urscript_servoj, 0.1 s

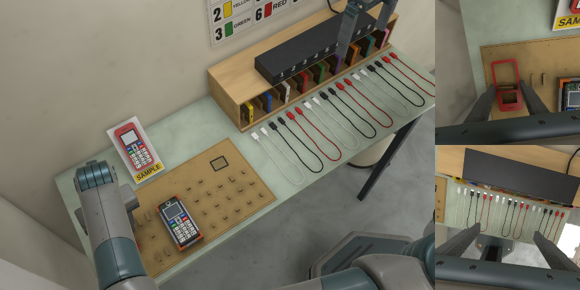R joints 115 29 -86 106 -65 98 -100, 514 -93 275, 0 0 -100, 0 -100 0, 128. L joints 96 71 -102 84 -96 85 12, 577 633 24, 0 15 -99, -3 -99 -15, 58. Torso joints 657. Base. Camera 155 559 904, 46 -27 -85, -60 -80 -7
servoj([2.0021, 0.5005, -1.5058, 1.8580, -1.1283, 1.7157, -1.7382]) # right
rq_move(0) # right
servoj([1.6729, 1.2429, -1.7805, 1.4733, -1.6775, 1.4879, 0.2058]) # left
rq_move(139) # left
set_torso([0.657])
set_base([0.000, 0.000, 0.0000])

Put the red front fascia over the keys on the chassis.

servoj([2.0023, 0.5013, -1.5056, 1.8588, -1.1283, 1.7156, -1.7381]) # right
servoj([1.7109, 1.2452, -1.7594, 1.4775, -1.6707, 1.5434, 0.1821]) # left
rq_move(156) # left
set_base([0.000, 0.000, 0.0001])
